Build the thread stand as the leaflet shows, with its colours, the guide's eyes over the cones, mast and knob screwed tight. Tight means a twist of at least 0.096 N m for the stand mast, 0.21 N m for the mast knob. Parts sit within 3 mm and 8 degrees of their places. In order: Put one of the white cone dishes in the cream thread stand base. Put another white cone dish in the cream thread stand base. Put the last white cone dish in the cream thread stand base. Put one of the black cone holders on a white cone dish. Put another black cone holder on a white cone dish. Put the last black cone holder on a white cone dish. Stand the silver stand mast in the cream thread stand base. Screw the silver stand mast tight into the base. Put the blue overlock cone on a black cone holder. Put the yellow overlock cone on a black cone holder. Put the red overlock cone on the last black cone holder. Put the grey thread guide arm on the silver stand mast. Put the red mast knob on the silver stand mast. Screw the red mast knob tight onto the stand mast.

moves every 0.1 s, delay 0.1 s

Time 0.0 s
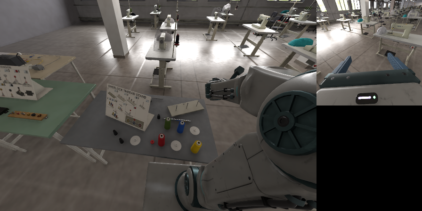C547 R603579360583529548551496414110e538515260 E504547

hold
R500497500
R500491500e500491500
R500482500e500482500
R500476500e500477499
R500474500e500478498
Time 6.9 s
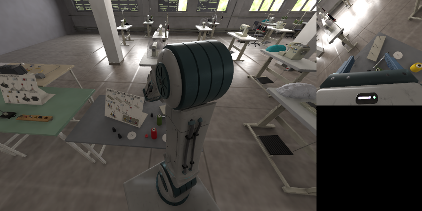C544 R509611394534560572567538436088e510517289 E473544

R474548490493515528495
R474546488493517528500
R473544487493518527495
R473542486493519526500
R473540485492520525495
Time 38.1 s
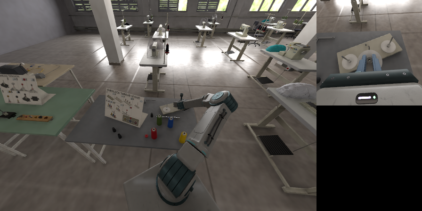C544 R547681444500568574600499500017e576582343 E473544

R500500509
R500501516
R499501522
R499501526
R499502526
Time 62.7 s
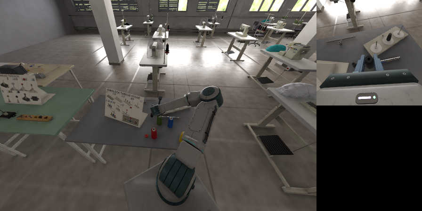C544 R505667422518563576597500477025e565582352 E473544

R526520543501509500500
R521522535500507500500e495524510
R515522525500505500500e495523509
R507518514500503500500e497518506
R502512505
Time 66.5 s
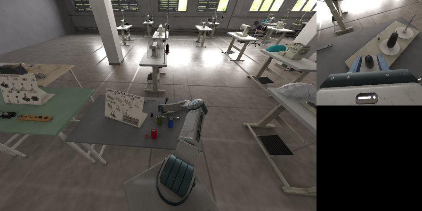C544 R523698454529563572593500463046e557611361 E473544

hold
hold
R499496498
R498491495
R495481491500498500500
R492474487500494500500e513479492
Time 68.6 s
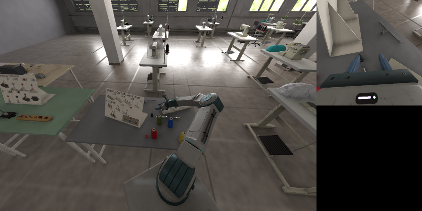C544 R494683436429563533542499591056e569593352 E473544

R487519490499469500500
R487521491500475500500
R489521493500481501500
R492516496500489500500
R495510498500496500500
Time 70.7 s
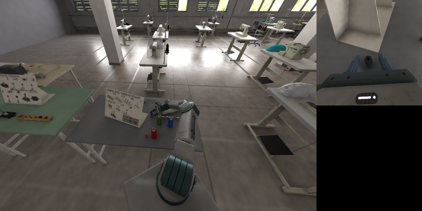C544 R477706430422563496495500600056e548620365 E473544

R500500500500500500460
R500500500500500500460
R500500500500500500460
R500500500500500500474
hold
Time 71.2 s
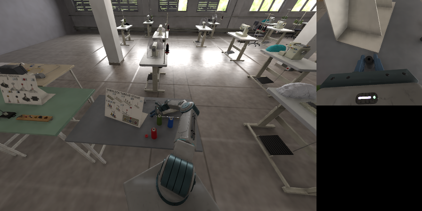C544 R477706430422563496495500600025e548620365 E473544

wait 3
R500495499
R502488500500501500500
R507476503500505500500
R514465506500510500500
R523459510500517500500
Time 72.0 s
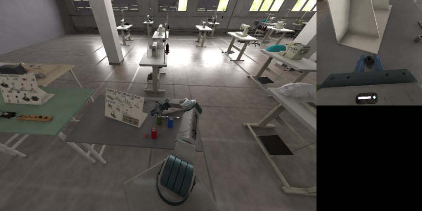C544 R479699431422563500500500600025e551615364 E473544

R530460513500523500500
R534465514500527500500
R536470514500528501500
R538476515500529501500
R540482515500529500500
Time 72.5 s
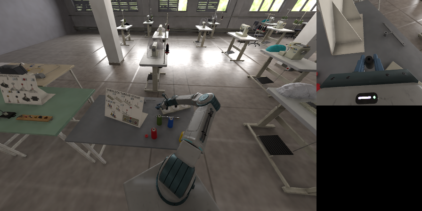C544 R495681438430562534544500590025e566594354 E473544

R540487515500529500500
R540490515500529500500
R541494514500529500500
R542496514500529500500
R542498513500529500500e505495494
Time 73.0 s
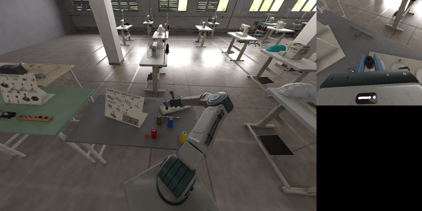C544 R517675446457563565584501555025e575586346 E473544

R543499513500529500500e501496498
R543499513500529499500e499498500
R545499512500529499500e496499503
R547499512500529500500e493498505
R549499513500529500500
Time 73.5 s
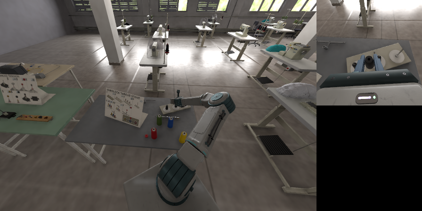C544 R541675452496563578600500505025e576585344 E473544

R551499513500528499500
R550500512500526499500
R543506510500522500500
R533512508500516500500
R519514504500509500500
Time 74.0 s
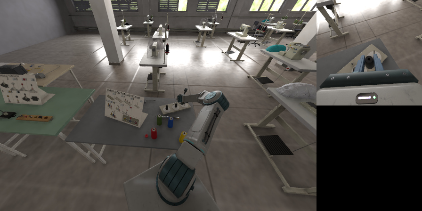C544 R566676458531563571592500460025e571586349 E473544

R507510501
R501505500
hold
hold
hold
R502499504
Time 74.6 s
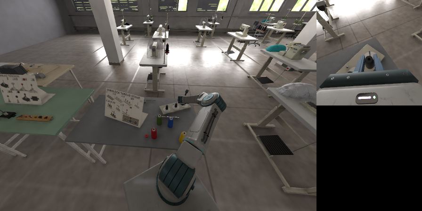C544 R569680459535563570589500455025e571591350 E473544

R504499509
R508500517
R510500522500500499500
R511501522
R509502519
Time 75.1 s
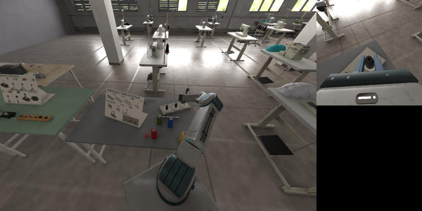C544 R572680465535563569589500455025e568594353 E473544

R506504512
R503506505
R501506501
R500506500
R500505500
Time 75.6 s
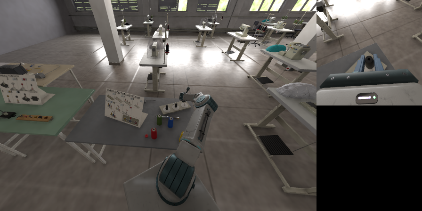C544 R575682471535563570589500455025e565599356 E473544

hold
hold
hold
R499506499
R499513499
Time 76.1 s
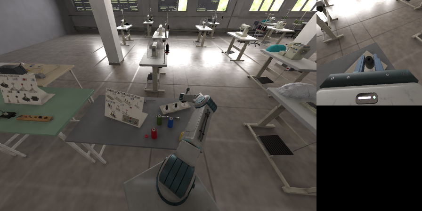C544 R575684471535562570589500455025e564600356 E473544

R500522500
R500527500
R500525500
R499519499
R499511499
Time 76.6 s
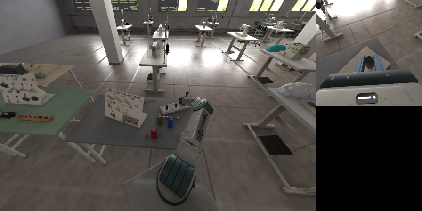C544 R575695471535563570589500455025e563608358 E473544

R499506499
hold
R500501499500500500526
hold
hold
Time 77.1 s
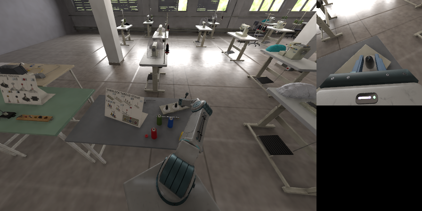C544 R575698471535562570589500455034e563611358 E473544

hold
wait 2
R498495498
R497489495
R493478488500502501500
R488470482499505501500
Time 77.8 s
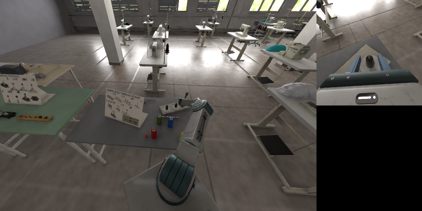C544 R575696470535562570589500455051e564609357 E473544

R482467477498510501500e503466494
R478469474497515501503
R476475474497519502500
R474481475497521502493
R474489475497521502500
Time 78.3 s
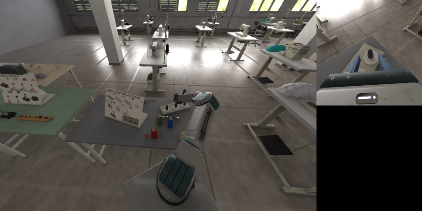C544 R565680458547565559578500438054e564592356 E473544

R474493475497521503497
R474497475498522503500
R474499475498522503500
R473502475497522503500
R473503475497522503500
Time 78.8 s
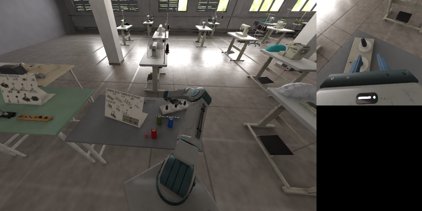C544 R553677447561569538553501415046e553589360 E473544

R472505474498522503500e483511509
R471507474499521503503
R471512473499521504500
R472517474499520503496
R479523478500517502500
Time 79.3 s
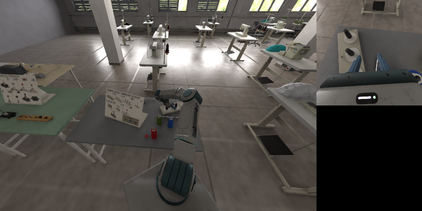C544 R537680432566575508512500401049e544594365 E473544

R487525484500512502500
R496520491500507502500
R500513497
hold
R501502500
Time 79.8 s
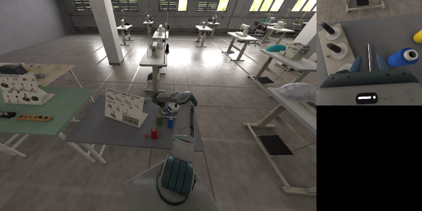C544 R531690425564577496493501400045e541601367 E473544

hold
hold
hold
R502504500
R504510499500501500500
R507520498
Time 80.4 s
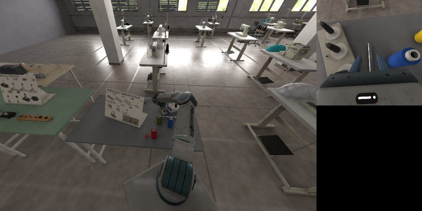C544 R532691425564577496493500400045e541602367 E473544

R509527498500501500500
R509531499
R507529500
R505524500500500500500
R503516499e501516500
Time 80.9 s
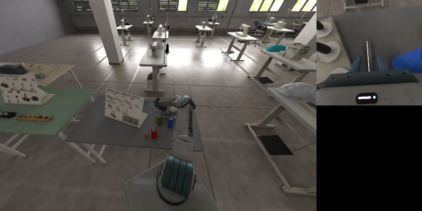C544 R536705424564577495492500400045e540611367 E473544

R502509500
R501505500500500500500
R500502500
hold
R500500500500500500460
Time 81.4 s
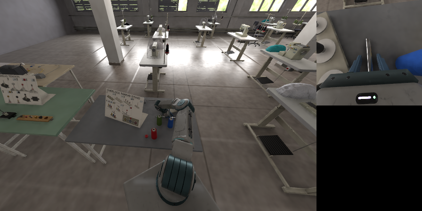C544 R537711424564577494491500400045e541616367 E473544

R500500500500500500460
R500500500500500500460
hold
R501499500500500500470
hold
hold
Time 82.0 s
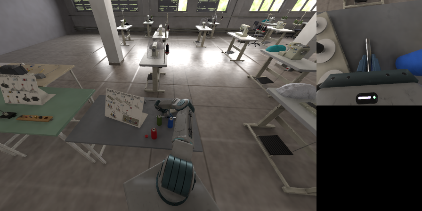C544 R537711424564577495492500400015e541616367 E473544

hold
R499495500
R499488499
R499475499501502503500
R498464499501505508500
R497456500502508513500
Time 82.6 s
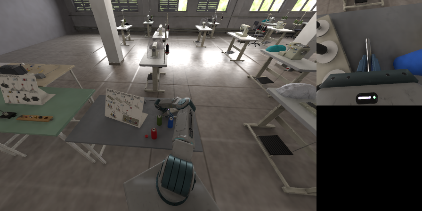C544 R537706424563577494491500400015e542612367 E473544

R496453500502510518500
R496454501504512521500
R496457502505513522500e535481481
R497461507506513521500
R499465514507513521500
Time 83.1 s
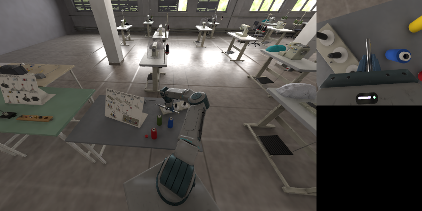C544 R534682424535593491472501404015e558596360 E473544

R501470521508513521500
R503476527509513521500
R504483532510513520500
R505488536512513519500
R506493538513513518500
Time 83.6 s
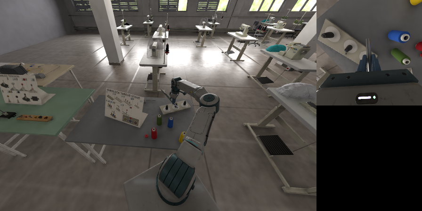C544 R535667436497600502450500413015e568595354 E473544

R507496539513513518500
R508499540514513518500
R509502541516513517500
R509507541517513516500
R508513540517513515500
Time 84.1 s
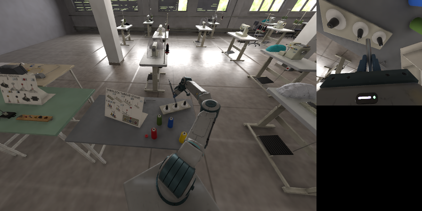C544 R539665457469590530431500428015e571606353 E473544

R506524532517512514500e506541494
R504533522516512512500e509544490
R503536512514510509500
R500533505510507506500
R498525501506503503500
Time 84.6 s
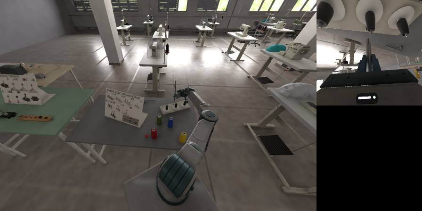C544 R543678471460569560417500444015e574626349 E473544

R499515500
R499506499501500501500
R499502499
hold
hold
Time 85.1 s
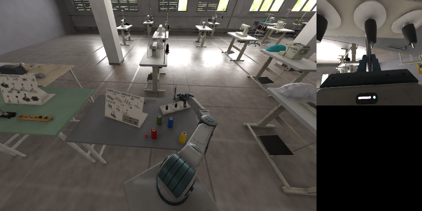C544 R542686472459564565415500447015e574633347 E473544

hold
R500501500
R501503500
R501505500
R501506500
R501506500
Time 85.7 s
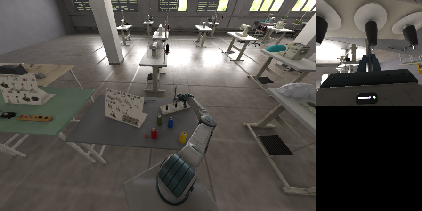C544 R543687472459564565415500447015e574633347 E473544

R500505500
R500504500
hold
hold
R500500500
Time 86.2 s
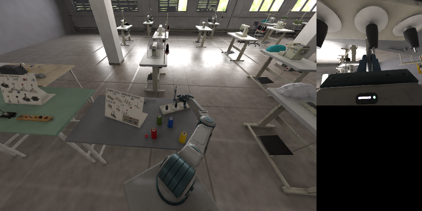C544 R543689472459564565415500447015e573635348 E473544

R500497500
R499497500
R499497501
R499500501
R500502501
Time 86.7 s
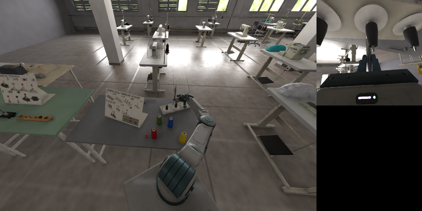C544 R543688472459564565415500447015e573634348 E473544

R500504500
R500503500
hold
hold
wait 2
R500501500
